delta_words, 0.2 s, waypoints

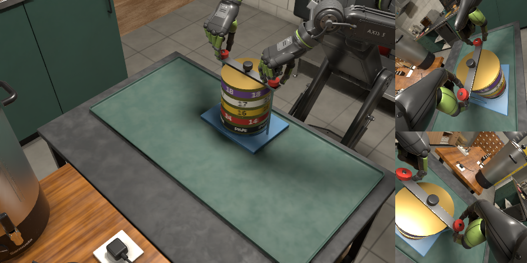R 54 667 1007, 0 100 1, -59 1 -81, 20, tips 16 23 124, 15 71 126, 6 45 62, -10 43 56, -22 42 51. L 183 669 869, 1 100 0, 100 -1 -8, 18, tips 15 -25 124, 17 -71 126, 6 -44 63, -10 -42 56, -22 -41 51. Camera 899, -2 70 71, 100 3 0

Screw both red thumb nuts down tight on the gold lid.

R left 1 ccw 22 open 9t499494500i501508500m500498508r500498506l500498505 L left 1 ccw 22 open 15t501511500i498493500m500501507r500501506l501502506
